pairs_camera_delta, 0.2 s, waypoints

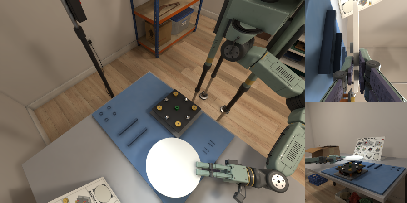R 177 253 526, -99 -10 11, -4 -52 -85, 8. Base. Camera 666, -4 -52 -85

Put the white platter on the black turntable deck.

position x=+0 y=-29 z=-14 rotation rx=+0.2 ry=-0.2 rz=+2.4 grip=-8
